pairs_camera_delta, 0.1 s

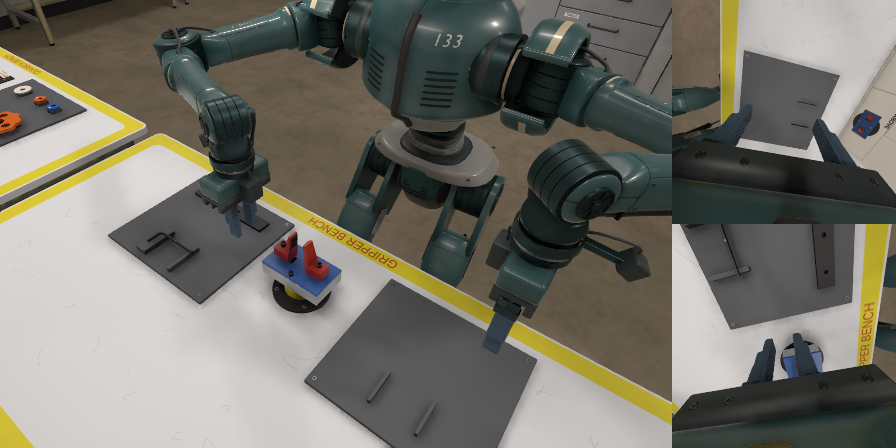R -164 0 793, -2 73 68, 60 -54 60, 26. L 213 113 555, -3 73 68, -59 53 -60, 85. Base. Camera 1459, 3 -73 -68

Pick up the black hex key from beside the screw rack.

R: position x=-36 y=-6 z=+10 rotation rx=+0.0 ry=+0.0 rz=+0.1 | L: position x=+0 y=+0 z=+0
